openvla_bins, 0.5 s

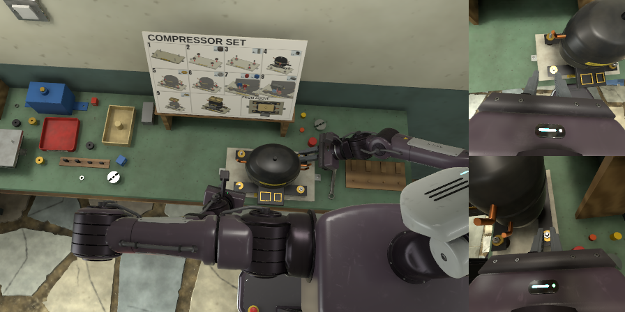R 225 -1 1354, -74 14 66, 9 -95 31, 12. L -15 96 1244, 13 -26 96, 97 21 -8, 32. Base. Camera 1339, 0 -32 -95

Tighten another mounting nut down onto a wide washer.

128 128 128 128 145 181 0 128 128 128 128 128 128 75 128 128 128
